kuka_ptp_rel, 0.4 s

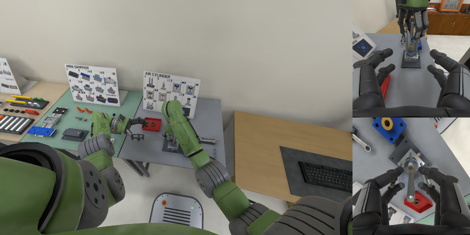R joints -36 2 53 51 130 134 31, 458 82 138, 0 0 -100, -71 71 0, 27, tips 19 -21 146, 18 22 146, -18 22 146, -18 -22 146. L joints 39 16 46 7 134 -165 42, 461 259 160, 0 -97 -26, -100 0 0, 72, tips 18 44 147, 18 -44 147, -18 -43 147, -18 44 146. Torso joints 809. Base. Camera 106 13 826, 58 8 -81, 14 -99 0

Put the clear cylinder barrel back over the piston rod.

R: PTP_REL {A1 0.04, A2 0.21, A3 -1.28, A4 0.29, A5 0.95, A6 -1.39, A7 0.91}
R: GRIP(12.4)
L: PTP_REL {A1 0.01, A2 -0.03, A3 0.05, A4 -0.02, A5 0.01, A6 -0.02, A7 0.01}
L: GRIP(71.9)
